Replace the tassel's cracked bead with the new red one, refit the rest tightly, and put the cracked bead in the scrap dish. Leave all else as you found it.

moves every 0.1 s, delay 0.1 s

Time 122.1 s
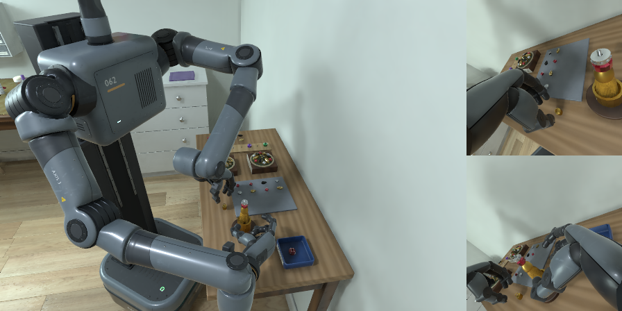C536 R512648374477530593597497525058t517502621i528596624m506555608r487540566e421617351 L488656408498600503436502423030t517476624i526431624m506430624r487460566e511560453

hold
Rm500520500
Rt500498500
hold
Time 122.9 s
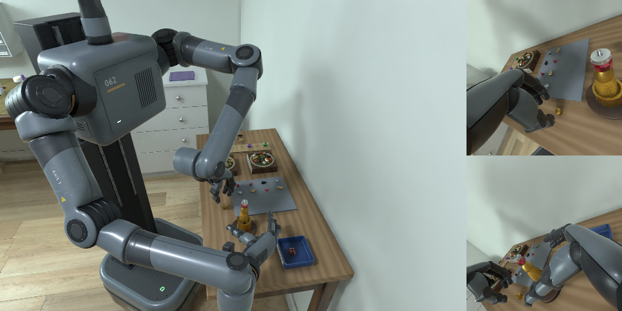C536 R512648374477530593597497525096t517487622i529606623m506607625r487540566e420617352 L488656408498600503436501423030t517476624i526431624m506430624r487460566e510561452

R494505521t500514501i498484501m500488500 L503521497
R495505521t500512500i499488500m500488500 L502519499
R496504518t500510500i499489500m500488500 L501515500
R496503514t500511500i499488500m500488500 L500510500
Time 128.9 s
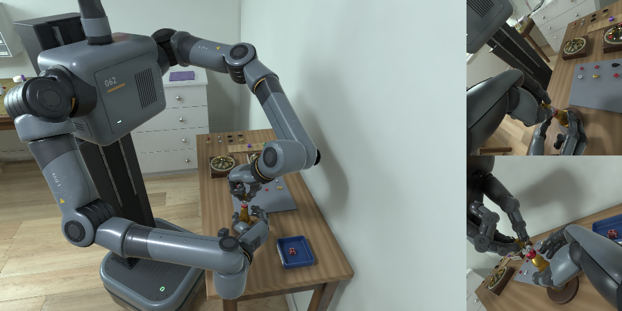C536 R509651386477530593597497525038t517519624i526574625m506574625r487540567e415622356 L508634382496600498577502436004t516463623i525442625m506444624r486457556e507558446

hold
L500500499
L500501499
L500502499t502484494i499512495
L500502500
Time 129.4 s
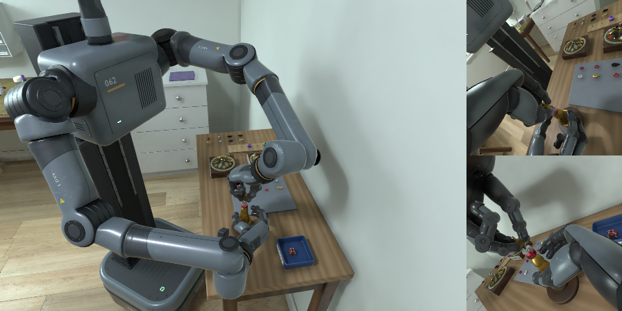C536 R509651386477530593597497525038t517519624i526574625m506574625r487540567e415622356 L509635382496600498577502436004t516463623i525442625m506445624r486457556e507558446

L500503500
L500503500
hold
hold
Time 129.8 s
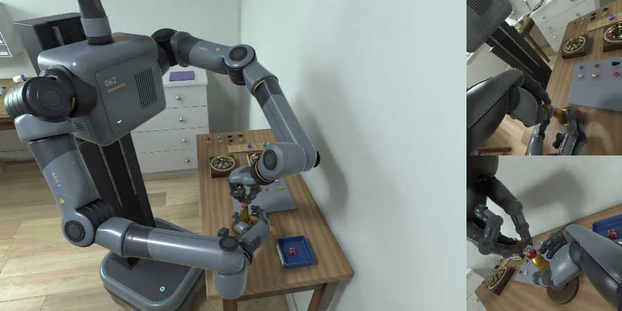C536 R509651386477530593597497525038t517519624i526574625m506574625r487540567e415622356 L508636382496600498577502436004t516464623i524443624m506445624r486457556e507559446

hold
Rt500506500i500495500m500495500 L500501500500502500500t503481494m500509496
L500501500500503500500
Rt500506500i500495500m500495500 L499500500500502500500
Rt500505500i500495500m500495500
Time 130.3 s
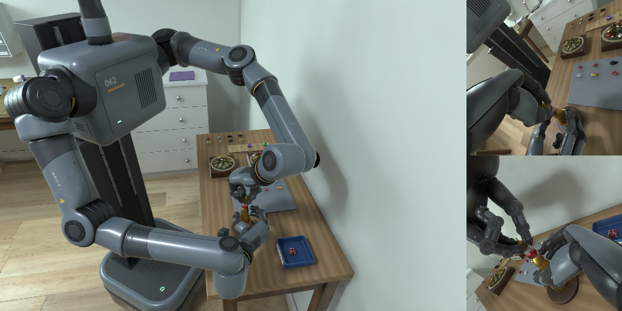C536 R509651386477530593597497525029t517524624i526570625m506570625r487540567e415622356 L508636382496600498575502434004t516465624i524443624m506446624r486457556e507559445

Rt500505500i500495500m500495500
Ri500495500m500495500
Rt500499500i500495500m500495500
Ri500495500m500500499 L500500500500503500500
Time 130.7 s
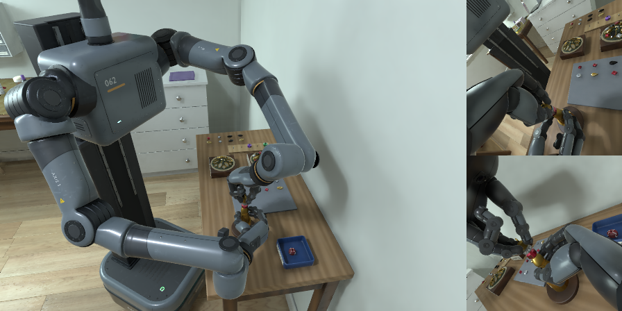C536 R509651386477530593597497525021t517527624i525564625m506565625r487540567e415622356 L508636382496600498575502434004t517464624i524443624m506446624r486457556e507559445

Ri499495500 L500501500500519500500
Rt500507499i500498500m500497499 L500501499500536499500
Rt501515496i500496498m500493498r500500498 L499501499500545499500
Rt502522494i499492497m500490497r500500497 L499500499501548500500
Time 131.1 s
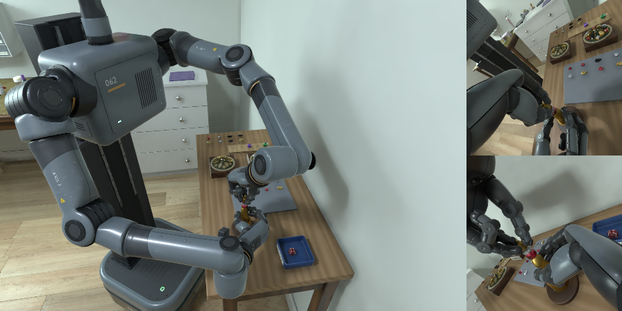C536 R509651386477530593597497525020t517527624i525562625m506564624r487540567e415622356 L507636382496600499546501411004t517464624i524443624m506446624r486457556e503556440

Rt502521493i499490496m500489496 L500500500501548500500
Rt502520494r500500497 L500500500500548500500
Rr500500497 L499500500500548500500e496472500
L499500500500548499500
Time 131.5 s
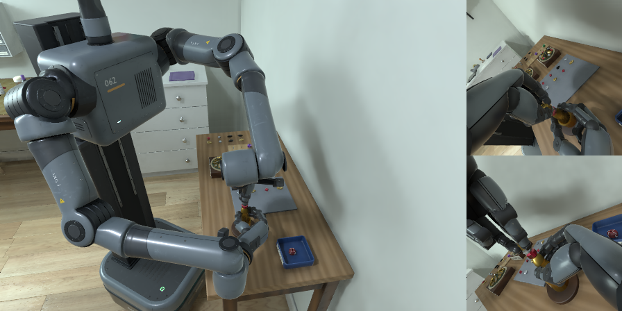C536 R509651386477530593597497525017t517529624i525561624m506564624r487540563e415622356 L505636384497600502474502403004t517464624i524443624m506446624r486457556e500546438

Rr500500497 L499500500500548499500
L500500500500548500500
L500500501500548500500
Rr500501497 L499501501500548500500
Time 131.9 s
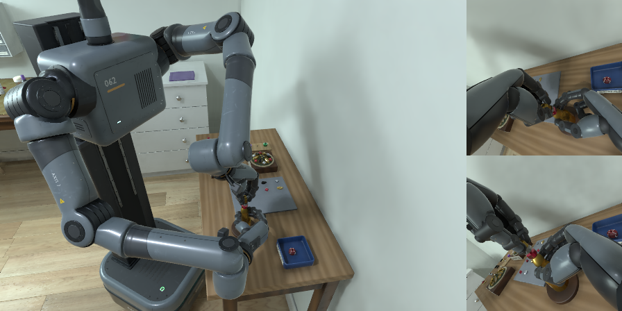C536 R509651386477530593597497525017t517529624i525561624m506564624r487540560e415622356 L505636386500600504416502446004t517464624i524443624m506446624r486457556e501534443

L499501501500548500500
L500500501500547500500
L500500501500547500500
Ri499491497r500501499 L500501501500548500500e507485530
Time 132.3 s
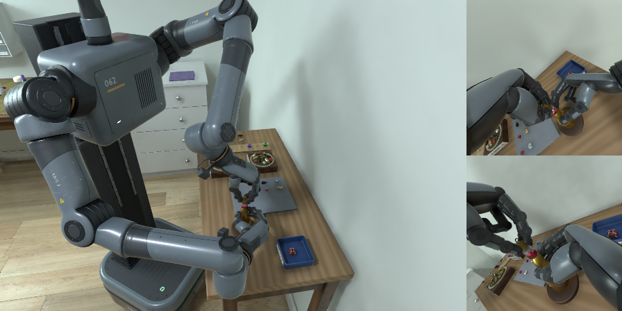C536 R509651386477530593597497525017t517529624i525561624m506564624r487541557e415622356 L506636389503600503401502517004t517464624i524443624m506446624r486457556e505526455

L500500501500548500500
L500500501500545501500
L501500501500527501500
L501500500499509500500
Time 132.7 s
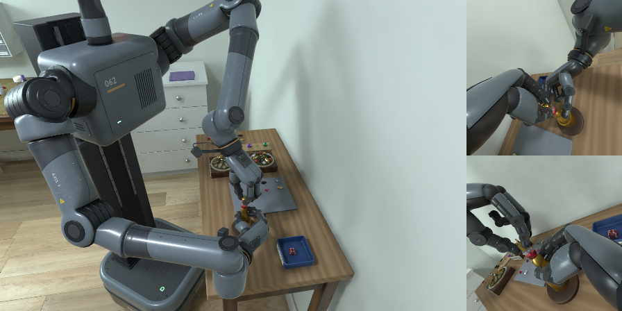C536 R509651386477530593597497525017t517529624i525561624m506563624r486542556e415622356 L509636390504600501434502575004t517464624i524442624m506446624r486457556e507522466

hold
hold
Rt502524492i499490497m500488495r500501500 Lt501486495i499509497m500506497
Rt503532487i499486494m500484492 Lt500495499i500503499m500502499
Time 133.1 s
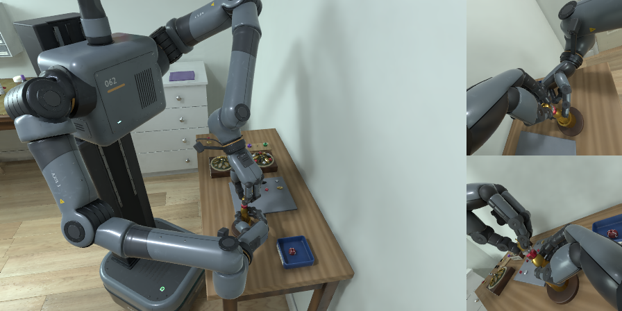C536 R509651386477530593597497525017t517529624i525561624m506563624r486542556e415622356 L509636389504600501436502577004t517464624i524442624m506446624r486457556e507522466

Rt503533486i499485494m500483492 Lt500501500i500499500m500499500
Ri499484494 Lt500501500i500499500m500499500
Rt503533486 Lt500502500i500498500m500498500
Lt500502500i500498500m500498500
Lt500505500i501495500m500492500r500501502
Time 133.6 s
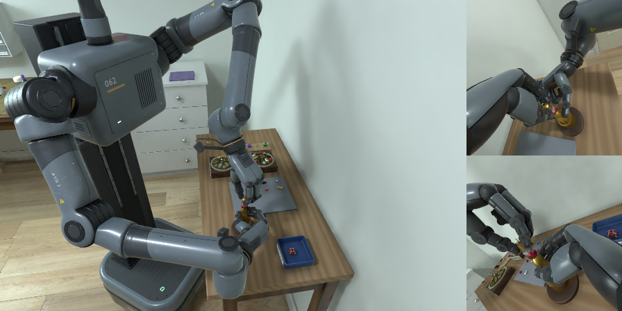C536 R509651386477530593597497525016t517529623i525561624m506563624r486543556e415622356 L509636389504600501436502577009t517467624i525439625m506443625r486457556e507522466

Lt500506500i501491500m500489500r500501505
Li501494500r500501505
Li500498500m500496500r500501505
Lt500501499r500501505
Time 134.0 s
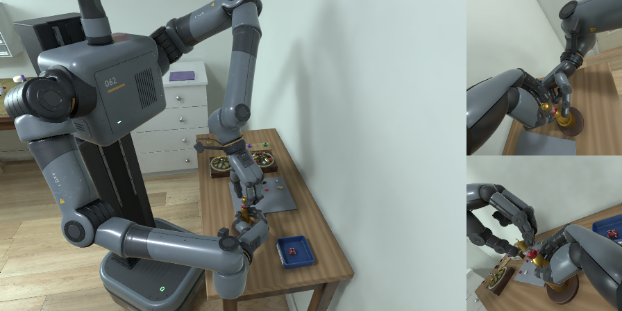C536 R509651386477530593597497525016t517529623i525561624m506563624r486543556e415622356 L509636389504600501436502577024t517472624i525432625m506433625r487459562e507523466

Li500502500m500501500r500501505
L500500500500496500500
L500500500500477500500e497502486
L500500499500457501500
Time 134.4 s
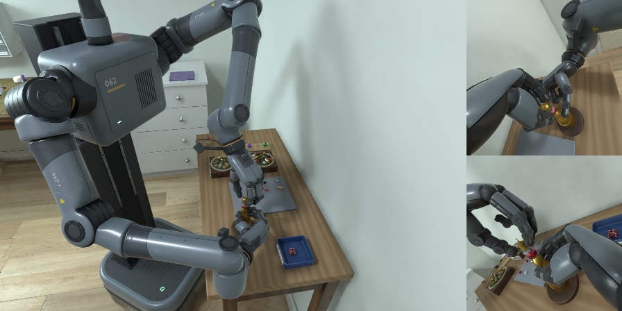C536 R509651386477530593597497525016t517529623i525561624m506563624r486543556e415622356 L508636390504600501425502566023t517473623i525434625m506434625r487460566e507523463

L500500498500449500500
L500500499501447500500e490514464
L500500499501446500500
L500500500501446500500
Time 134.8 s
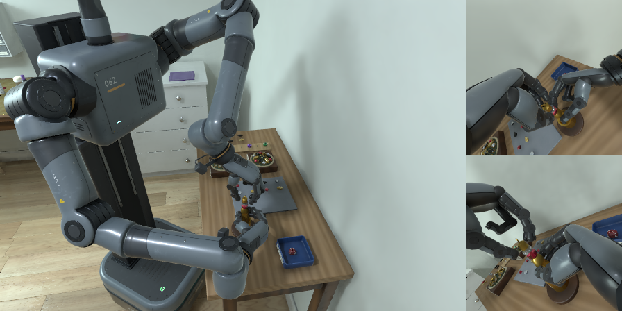C536 R509651386477530593597497525016t517529623i525561624m506563624r486543556e415622356 L506636388501600503400501494023t517473623i525434625m506434625r487460567e503529449

L500500500500446500500
L500500500500446500500
L500500500501446500500
L500500500501447500500
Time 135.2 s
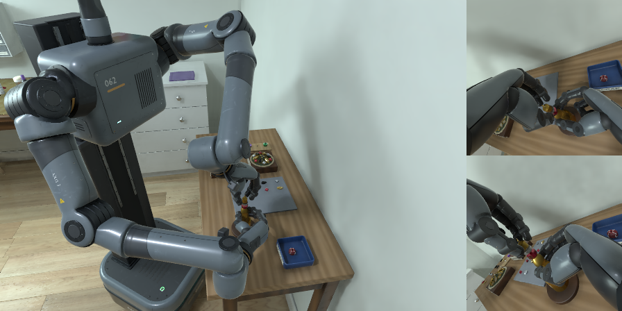C536 R509651386477530593597497525016t517529623i525561624m506563624r486543556e415622356 L504636386498600503437502422023t517473623i525434625m506434625r487460567e501541440

L501501500500448500500
L501501500500448500500
L501500501500447500500
L501500501500447500500
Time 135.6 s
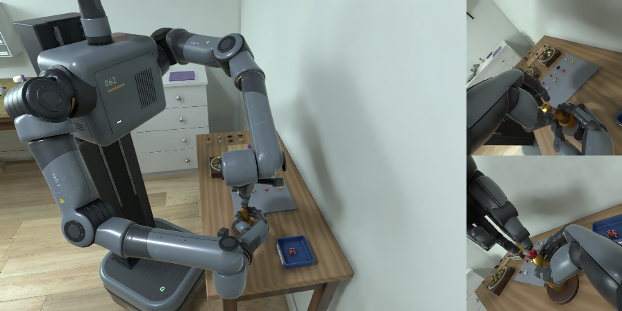C536 R509651386477530593597497525016t517529623i525561624m506563624r486543556e415622356 L506636383496600501513502401023t517473623i525434625m506434625r487460567e502553439

L501500501500447500500
L501500501500448500500
L501500502499448500500e519506528
L500500502499447500500
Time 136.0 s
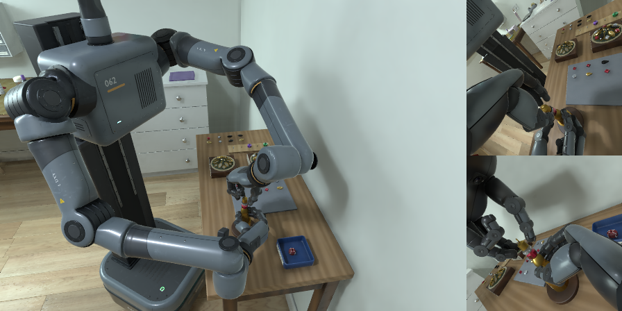C536 R509651386477530593597497525016t517529623i525561624m506563624r486543556e415622356 L509636382497600499581502441023t517473623i525434625m506434625r487460567e508560447

L500500501499446500500
L500500501499446500500
L499500501499447500500
L499499501499447500500
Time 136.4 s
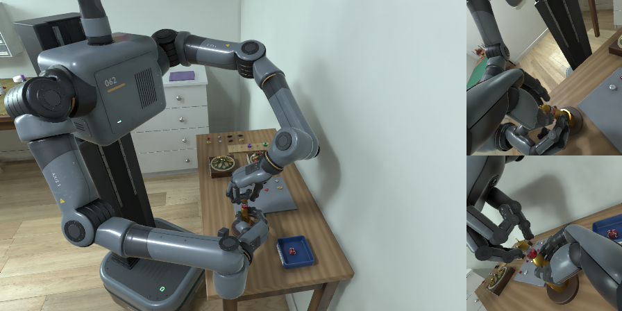C536 R509651386477530593597497525016t517529623i525561624m506563624r486543556e415622356 L511636384499600497598501518023t517473623i525434625m506434625r487460567e516559467

L499499500499447500500
L499499500499450500500
L498499500498469500500
L498499500498490500500
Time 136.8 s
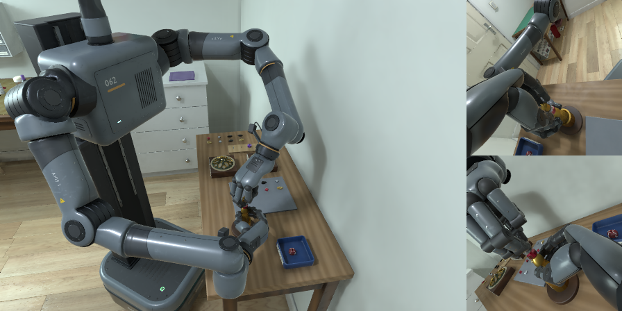C536 R509651386477530593597497525016t517529623i525561624m506563624r486543556e415622356 L512636386501600497565502576023t517473623i525434625m506434625r487460567e518555483

hold
hold
L500500500500502500500t500498500i500503500m500503500
L500500500500503500500t500496500i500505500m500505500
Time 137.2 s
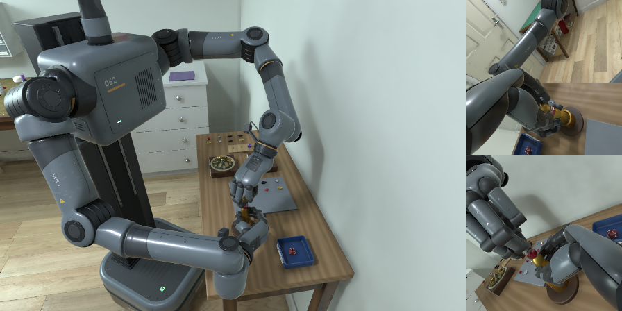C536 R509651386477530593597497525016t517529623i525561624m506563624r486543556e415622356 L512636386501600496565502576022t517473623i525435625m506434625r487460567e518555484

L499500499500503500500m500505500
Lt500497500i500505500m500505500
Lt500497500i500505500m500505500
Ri499485494m500482492 Lt500497500i500505500m500505500
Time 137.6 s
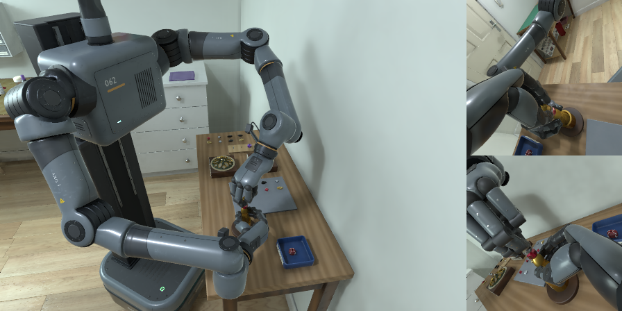C536 R509651386477530593597497525016t517529623i525561624m506563624r486543556e415622356 L512636386501600496567502574012t517469623i525441625m506440625r487460567e518555483

Lt500497500i499505500m500503500
L501500501500504499500t500496501i499506500m500500499
L501500500500522499500t500497499i500502499m500503499e499505483
L501500500500542500500t501491497i500505497m500506497r500500498
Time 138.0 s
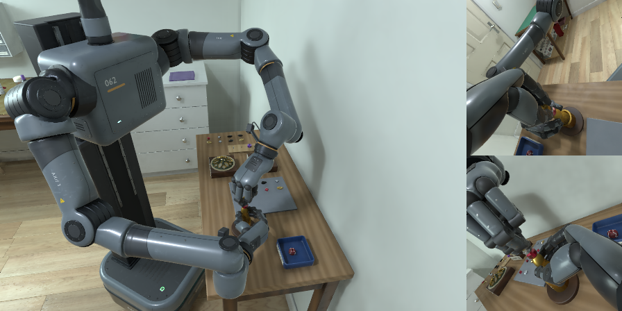C536 R509651386477530593597497525016t517530623i525561624m506563624r486543556e415622356 L512636385501600496577502564008t517466624i524444626m506441625r487460567e518556480

L501500499500552500500t502485494i499508496m500510496r500500497
L500500499501553500500t502484494
L500499499501554500500t502484494i499509497m500510496r500500497
L500499499500554500500r500500497
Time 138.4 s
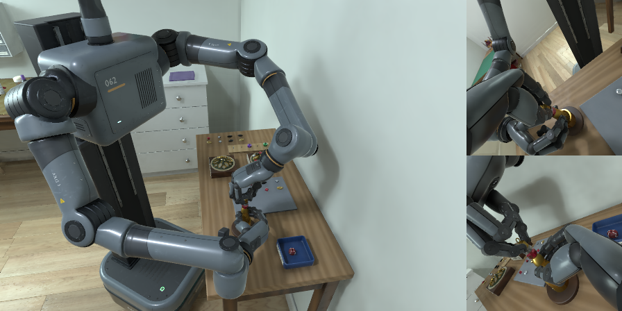C536 R509651386477530593597497525016t517530623i525561624m506563624r486543556e415622356 L511636383497600496599502490005t517465623i524444624m506443624r487460563e514561460

L500499499500553499500t501485495
L499499499501553499500m500509496r500500497
L499499499501554499500
L499499499500554499500
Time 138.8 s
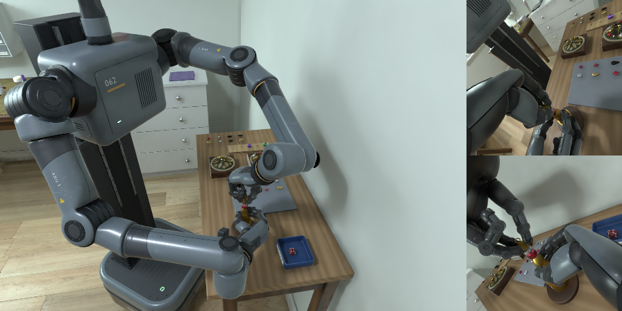C536 R509651386477530593597497525016t517529623i525561624m506563624r486543556e415622356 L508636382495600499562502421005t517466623i524445624m506444624r487460560e505559443

L499499499500554499500t501483494m500508496r500499497e487477483
L499499500501554499500
L499499500501554499500
L499499500500554499500
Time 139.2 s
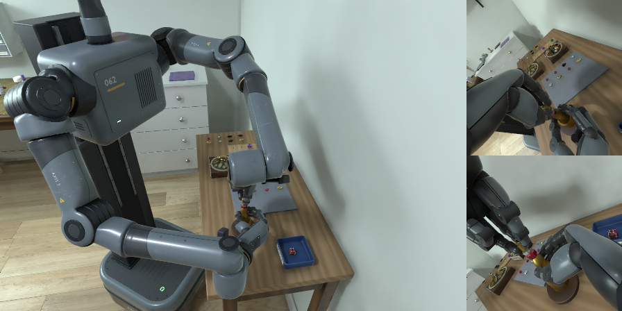C536 R509651386477530593597497525016t517529623i525561624m506563624r486543556e415622356 L505636384496600502485502401005t517466623i524445624m506444624r487459557e501549438

L500499500500553500500r500498499
Rt502532487m500481491 L499499500500553500500
L499499500500554499500
L499499501500554499500
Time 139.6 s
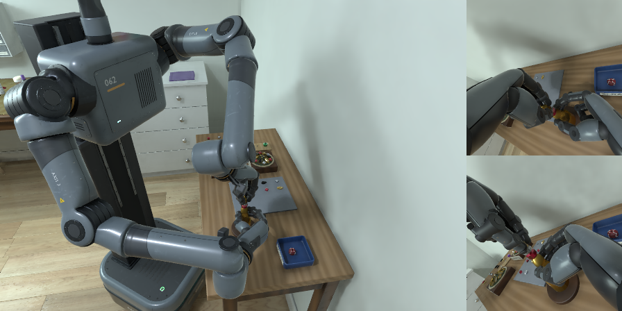C536 R509651386477530593597497525016t517529623i525561624m506563624r486543556e415622356 L505636386499600504419502442005t517466623i524445624m506444624r486457556e502537442

L499499501500554500500
L499499501500554500500e506475527
L499499501500554500500
L499499501500553500500
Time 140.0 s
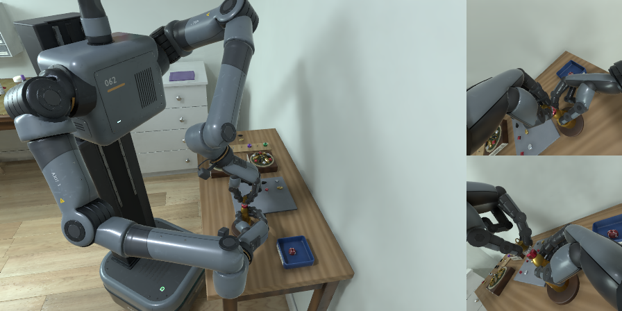C536 R509651386477530593597497525016t517529623i525561624m506563624r486543556e415622356 L507636389503600503402502519004t517465623i524445624m506444624r486457556e505527453

L499499502500553501500e509486537
L499499502500551501500
L500499502499532500500
hold
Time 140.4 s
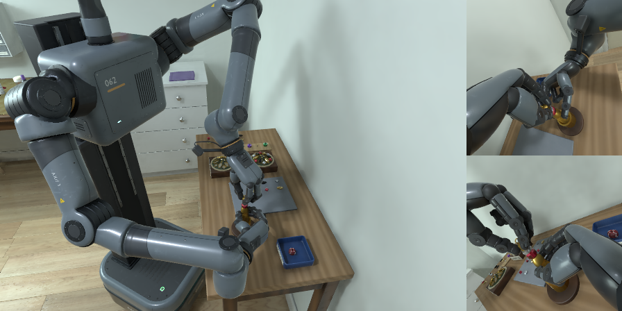C536 R509651386477530593597497525016t517529623i525561624m506563624r486543556e415622356 L509636389504600501435502576004t517465623i524445624m506444624r486457556e508523466

hold
L499499500
Lt500488496i500506498m500506497
Lt500496499i500502499m500502499
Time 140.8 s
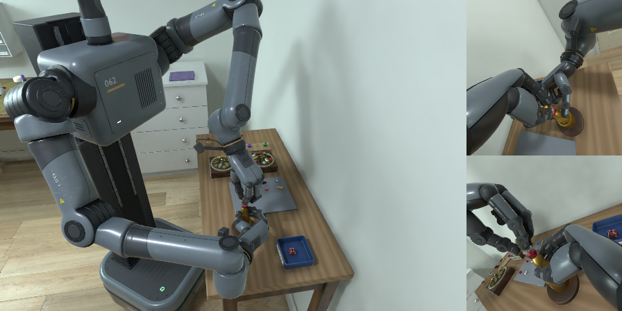C536 R509651386477530593597497525016t517529623i525561624m506563624r486543556e415622356 L509636389504600501436502577005t517465623i524445624m506444624r486457556e508523466

Lt500501500i500499500m500499500
Lt500501500i500499500m500499500
Lt500502500i500499500m500499500
Lt500502500i500498500m500498500
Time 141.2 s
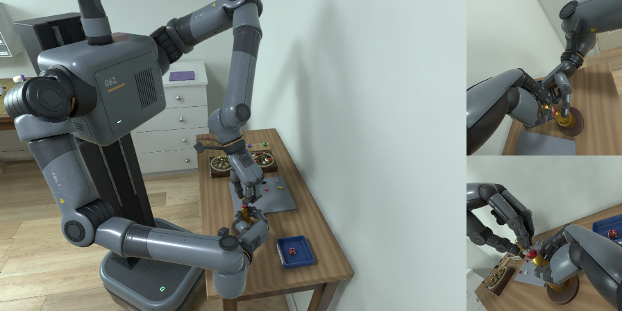C536 R509651386477530593597497525016t517529623i525561624m506563624r486543556e415622356 L509636389504600501436502577009t517467623i524442625m506442625r486457556e508523466

Lt500506500i501493500m500493500r500501502
Lt500506500i501491499m500492499r500501505
Lt500503500i501491499r500501505
Lt500501500i500496500m500498500r500501505
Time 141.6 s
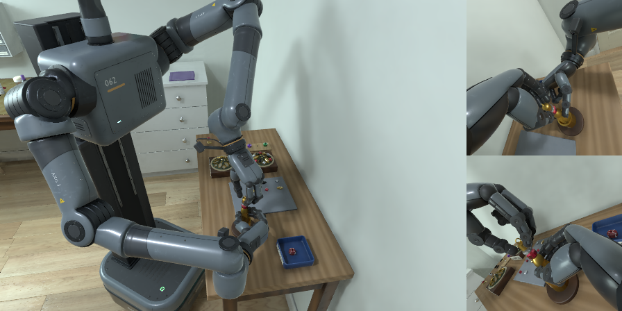C536 R509651386477530593597497525016t517529623i525561624m506563624r486543556e415622356 L509636389504600501436502577022t517473623i525434624m506434624r487458560e508523467

L500500500500497500500i500500501r500501505
L500500499500478500500i500502500r500501504e497502486
L500500499500457500500r500501504
L500500499500448500500
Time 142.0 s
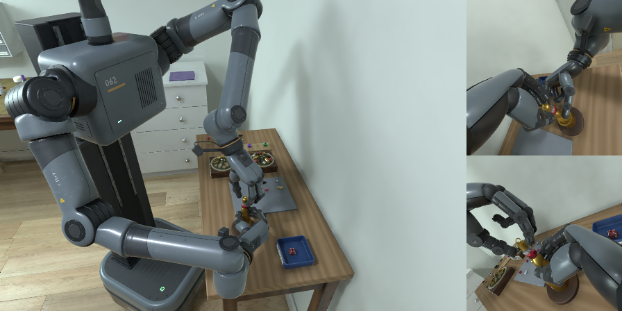C536 R509651386477530593597497525016t517529623i525561624m506563624r486543556e415622356 L508636390503600502414502552022t517473623i525434624m506434625r487459565e507525461

L500500499501447500500e490514464
L500500499501446500500
L500500499500446500500
L500500500500446500500
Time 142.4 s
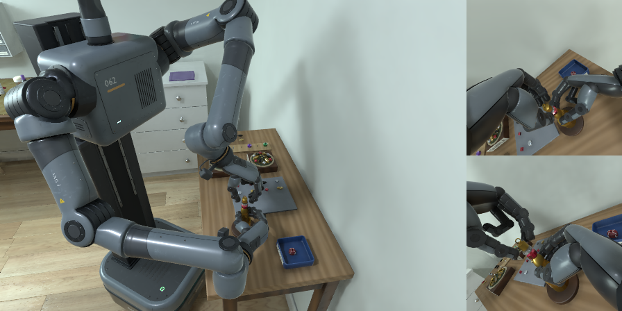C536 R509651386477530593597497525016t517529623i525561624m506563624r486543556e415622356 L505636388500600503404501473022t517473623i525434624m506434625r487460567e503532447

L500501500501446500500
L501501500501446500500
L501501500500447500500
L501500500500448500500
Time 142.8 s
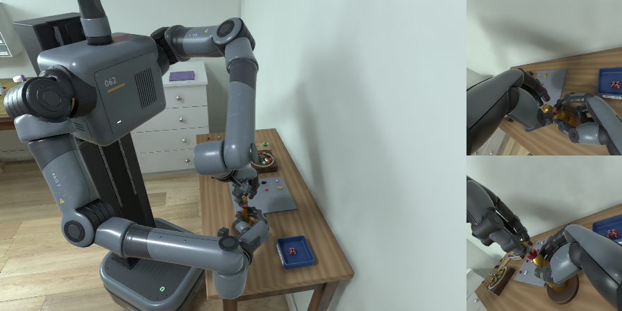C536 R509651386477530593597497525016t517529623i525561624m506563624r486543556e415622356 L505636385498600503454501411022t517473623i525434624m506434625r487460567e501545439

L501500501500448500500
L501501501500447500500
L501501501500447500500
L501500501500447500500
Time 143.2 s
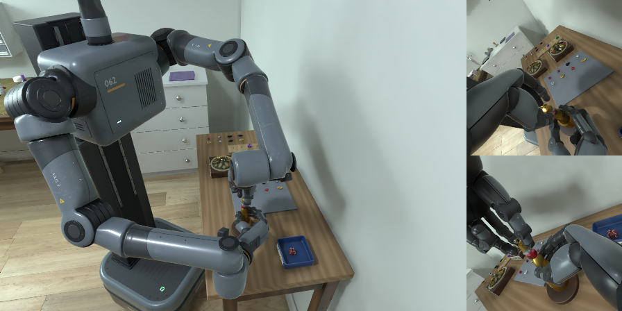C536 R509651386477530593597497525016t517529623i525561624m506563624r486543556e415622356 L506636382496600501533502406022t517473623i525434624m506434625r487460567e503556440

L501500501500447500500
L501501501499447500500e518507528
L500501501499447500500
L500500502499447500500
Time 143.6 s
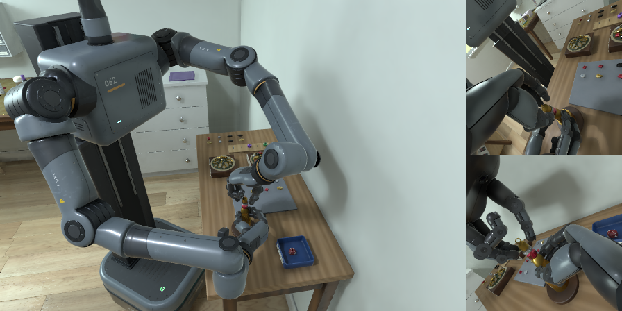C536 R509651386477530593597497525016t517529623i525561624m506563624r486543556e415622356 L509636382497600498591502459022t517473623i525434624m506434625r487460567e510560451

L500499502499447500500
L500499501499447500500
L499500500499447500500
L499500500499446500500
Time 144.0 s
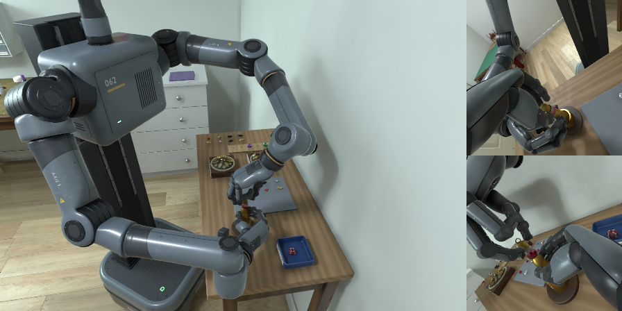C536 R509651386477530593597497525016t517529623i525561624m506563624r486543556e415622356 L512636384500600497593501538022t517473623i525434624m506434625r487460567e517559472

L499499500499450500500
L498498501498470500500
L499499500498490500500
hold
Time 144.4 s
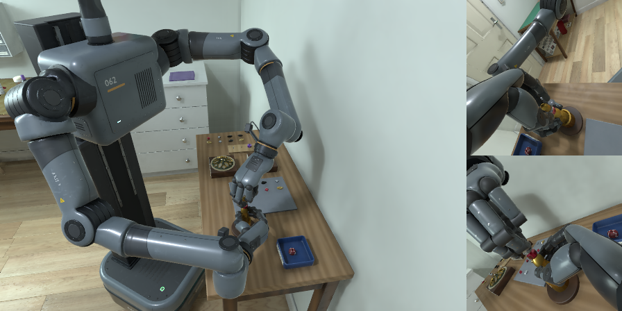C536 R509651386477530593597497525016t517529623i525561624m506563624r486543556e415622356 L512636386501600497564502577022t517473623i525434624m506434625r487460567e518556484

hold
L499500500500503499500t500498500i500501500m500503500
L498499501500504499500t500496500i500504500m500505500
L499499500m500505500
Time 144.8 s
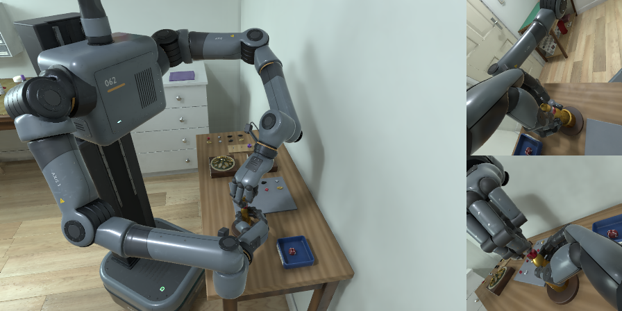C536 R509651386477530593597497525016t517529623i525561624m506563624r486543556e415622356 L512636386502600496567502575019t517471623i525435624m506437625r487460567e518556483

L500500500500501500500t500496500i500504500m500505500
Lt500497500i500504500m500505500
Lt500497500i500504500m500503499
Lt500497500i500504500m500500499
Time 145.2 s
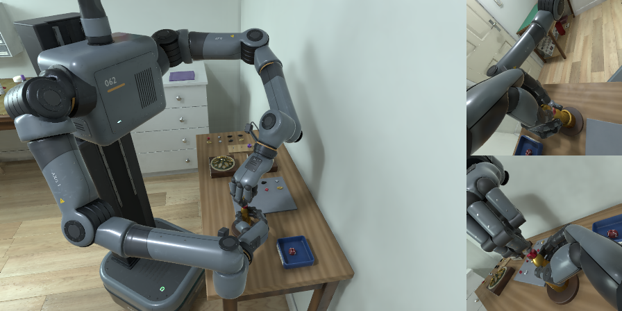C536 R509651386477530593597497525016t517529623i525561624m506563624r486543556e415622356 L512636386502600496567502574010t517467623i525440624m506441625r487460567e518556483

L500500500500504500500t500496500i500504500
Ri499485495m500481490 L501500500500522500500t500501500i500504500
L501500499500542500500t500498499i500501499m500502499e497509465
L501501499500551500500t500491497i500504498m500506498r500500498
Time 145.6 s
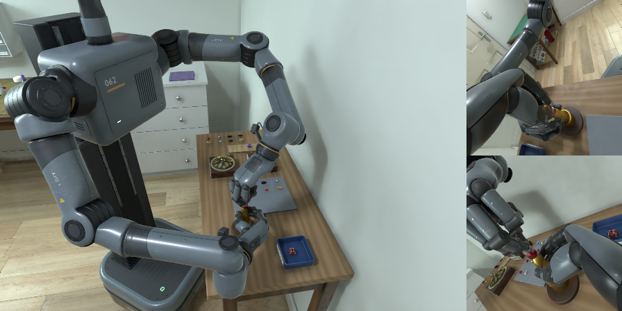C536 R509651386477530593597497525016t517529623i525561625m506563624r486543556e415622356 L512636385500600496588502548009t517467623i524443625m506440624r487460567e518558476

L500500498500553500500t501484495i500506498m500508497r500500497
L500499499501554500500t501483494i499507498m500508497
L500499500501554499500r500500497
L499499499501553499500i499507497m500509496r500500497
